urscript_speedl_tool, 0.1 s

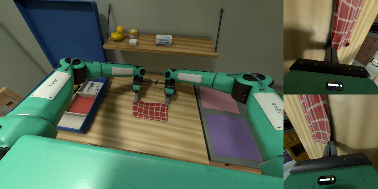R 173 623 404, -9 82 -56, 13 57 81, 2. L -38 623 436, -8 82 -57, -13 -57 -81, 2. Base. Head 9 52. Camera 646, 0 79 62, 100 0 0

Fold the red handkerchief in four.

speedl(in_tool([0.000, 0.000, 0.000, 0.00, 0.00, 0.00]), a=5) # right
rq_move(216) # right
speedl(in_tool([-0.002, -0.001, 0.004, -0.04, 0.01, 0.00]), a=5) # left
rq_move(241) # left
set_base([0.000, 0.000, 0.00])
set_head([0.00, 0.00])
